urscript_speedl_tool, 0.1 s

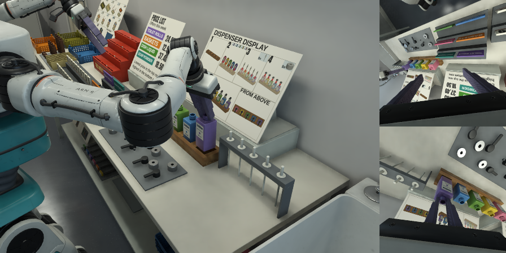R 51 457 844, 26 90 35, -80 0 60, 22. L -356 355 1237, 59 77 -22, -32 48 81, 128. Base. Camera 1445, 0 51 86, 100 0 0

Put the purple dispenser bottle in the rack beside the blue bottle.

speedl(in_tool([-0.006, 0.001, 0.012, -0.02, 0.00, -0.04]), a=5) # right
rq_move(255) # right
speedl(in_tool([0.000, 0.000, 0.000, 0.00, 0.00, 0.00]), a=5) # left
rq_move(0) # left
set_base([0.000, 0.000, 0.00])
